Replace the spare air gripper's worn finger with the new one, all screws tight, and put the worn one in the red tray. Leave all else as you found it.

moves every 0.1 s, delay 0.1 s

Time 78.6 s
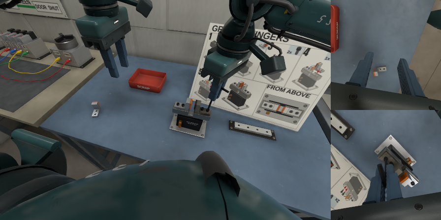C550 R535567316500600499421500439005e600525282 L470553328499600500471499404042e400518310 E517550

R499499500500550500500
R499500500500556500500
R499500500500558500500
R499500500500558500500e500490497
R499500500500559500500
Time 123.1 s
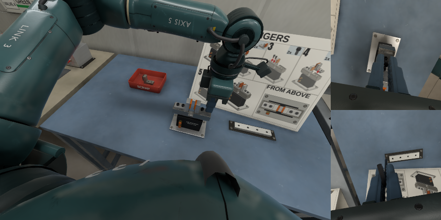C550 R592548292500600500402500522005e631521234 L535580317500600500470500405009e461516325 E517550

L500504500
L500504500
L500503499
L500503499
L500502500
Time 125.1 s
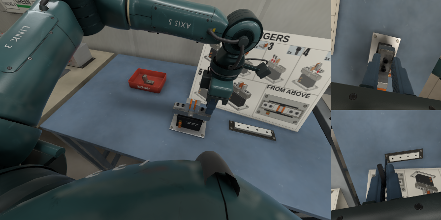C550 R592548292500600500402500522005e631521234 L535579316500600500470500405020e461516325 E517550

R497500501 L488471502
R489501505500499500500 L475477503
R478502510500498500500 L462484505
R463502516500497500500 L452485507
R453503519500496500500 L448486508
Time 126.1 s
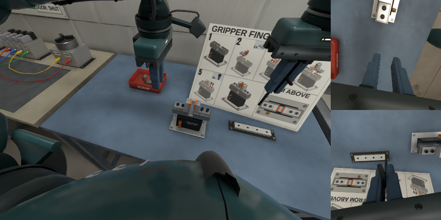C550 R557552307500600500401500512005e617513260 L493560324500600500470500405020e420511320 E517550

R450507517501495500500 L453489510
R455507518501496500500 L461490509
R463509517500497500500 L470492508
R473515512500498501500e479502516 L480494506
R484519507 L488496504
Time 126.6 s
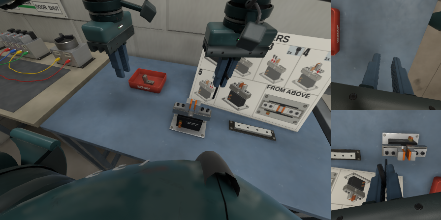C550 R533556316500600499400501504005e598511278 L471555329500600500470500405020e401517310 E517550

R494516503
R500511501
R501507501
hold
R500502500
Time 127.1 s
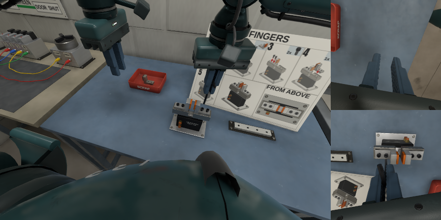C550 R530563318500600500400500504005e596514281 L469554329500600500470500405020e399517309 E517550

hold
hold
R500500500
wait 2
R500503500500498500500
R500505499
R500506498500498500500
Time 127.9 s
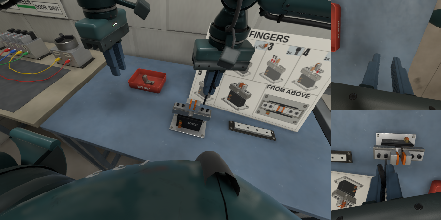C550 R530564318500600500400500502005e596515281 L469554329500600500470500405020e399517309 E517550

R500506498500497500500
R500505499500497500500
R500504500
R500504500500499500500
R500503500
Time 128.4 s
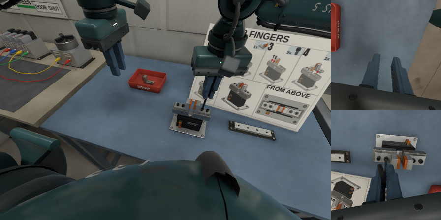C550 R530567317500600500400500498005e596516282 L469554329500600500470500405020e399517309 E517550

R500503501
R500503501
R500504501
R500504500
hold
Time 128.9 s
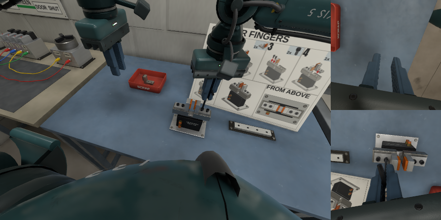C550 R530569317500600500400500498005e596517282 L469554329500600500470500405020e399517309 E517550

R500503500
hold
hold
R500503500500523500500
R499503501500546500500
R499503501500554500500e496489498
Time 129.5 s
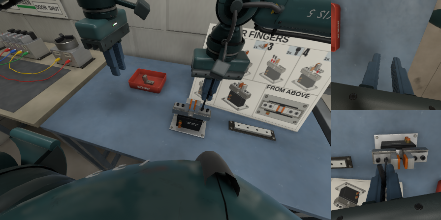C550 R530569317500600500402500521005e596517282 L469554329500600500470500405020e399517309 E517550

R499502501500555500500
R499502501500555500500
R499502501500555500500 L500500500
R500502501500555500500e497488497
R500503501500555500500
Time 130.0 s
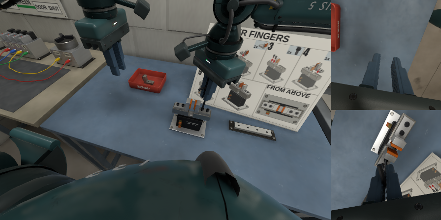C550 R529569318500600500468500595005e595511281 L469554329500600500470500405020e399517309 E517550

R500503501500555500500
R501503501500555500500
R501503501500555500500e495487495
R500503501500555500500
R500503500500555500500
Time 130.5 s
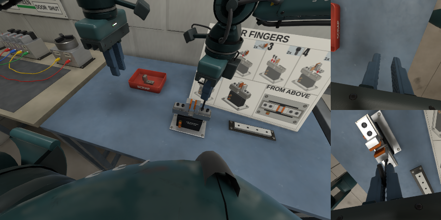C550 R530569319500600500565500576005e593505279 L469554329500600500470500405020e399517309 E517550

R501503500500555500500
R501503500500555500500e493486495
R501503500499555500500
R501503500499555500500
R500503499500555500500e490484493
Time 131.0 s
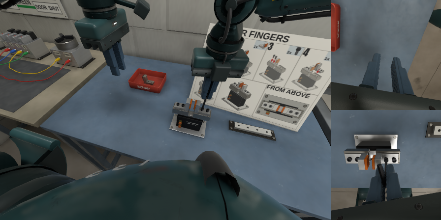C550 R530569319500600500598500482005e590497276 L469554329500600500470500405020e399517309 E517550

R500503499500554500500
R501503498500555500500
R501503498500555500500
R500503498499555500500
R500503499499555500500e482483492
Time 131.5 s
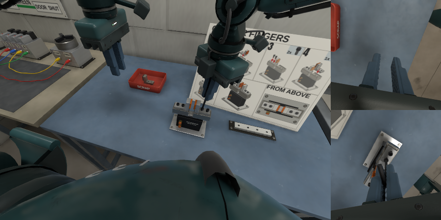C550 R531569318500600501536501407005e585489271 L469554329500600500470500405020e399517309 E517550

R500502499499551500500
R500500499500529500500
R500497500500507500500
R500495500500497500500
R500494500500492500500
